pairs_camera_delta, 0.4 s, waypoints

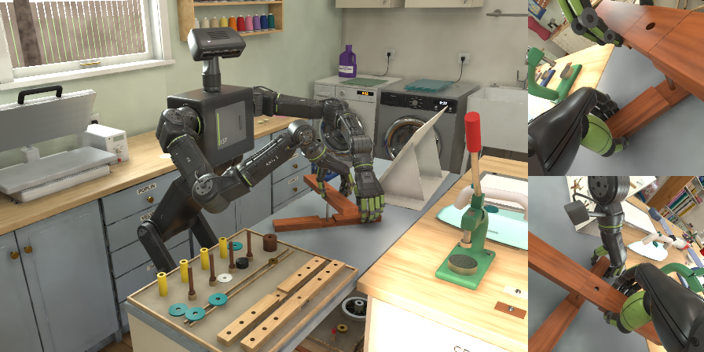R 201 50 1339, 2 93 36, 96 -12 25, 37, tips 14 22 124, 21 74 125, 4 74 125, -12 73 122, -27 71 109. L 310 122 1439, 2 93 36, -11 -36 93, 39, tips 15 -19 125, 21 -73 126, 4 -74 125, -12 -72 122, -28 -70 109. Base. Camera 663, -2 -93 -36

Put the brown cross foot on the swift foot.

R: position x=+5 y=-2 z=+4 rotation rx=+0.2 ry=-0.6 rz=-0.2 grip=-14 thumb thumb_x=+4 thumb_y=+42 thumb_z=-17 index index_x=-1 index_y=-24 index_z=-6 middle middle_x=+1 middle_y=-13 middle_z=-4 ring ring_x=+0 ring_y=-7 ring_z=-2 little little_x=+0 little_y=+0 little_z=+0 | L: position x=+0 y=+0 z=+0 rotation rx=+0.0 ry=+0.1 rz=+0.0 grip=-15 thumb thumb_x=-1 thumb_y=-18 thumb_z=-3 index index_x=+0 index_y=+14 index_z=-3 middle middle_x=+0 middle_y=+1 middle_z=+0 ring ring_x=+0 ring_y=+2 ring_z=+0 little little_x=+0 little_y=+0 little_z=+0 | base forward=+0 left=+0 turn_left=+0.0
